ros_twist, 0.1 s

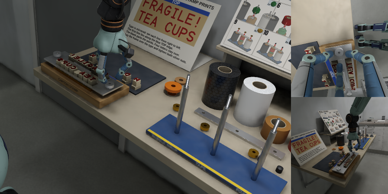R 362 -94 87, 0 1 -100, -76 66 0, 36, tips 0 -26 146, 22 13 146, -22 13 146. Base. Camera -232 -695 589, 66 50 -56, 66 -74 11

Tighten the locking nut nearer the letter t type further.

twist: {linear: {x: -0.004, y: -0.020, z: -0.013}, angular: {x: -0.02, y: 0.02, z: 0.27}}
gripper: {position: 0.036}
thumb: {thumb_x: 0.000, thumb_y: 0.000, thumb_z: 0.000}
index: {index_x: 0.000, index_y: 0.000, index_z: 0.000}
middle: {middle_x: 0.000, middle_y: 0.000, middle_z: 0.000}
cmd_vel: {linear: {x: 0.000, y: 0.000}, angular: {z: 0.00}}
